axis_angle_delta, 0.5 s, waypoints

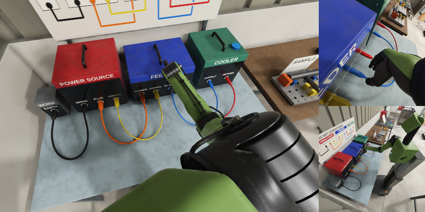R 491 -398 113, 21 20 -96, -34 -90 -26, 34, tips 15 22 125, 23 71 126, 6 71 125, -10 40 66. Base. Head -33 58. Camera 108 -38 800, 44 -29 -85, -55 -84 0

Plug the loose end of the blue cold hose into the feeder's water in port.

position: -6.0 3.6 6.5; rotation: -0.58 -0.49 0.65 6.6; gripper: 5.7; thumb: 0.0 -1.3 0.0; index: 0.0 1.3 0.0; middle: 0.0 1.3 0.0; ring: 0.0 0.0 -0.1
base: 0.0 0.0 0.0
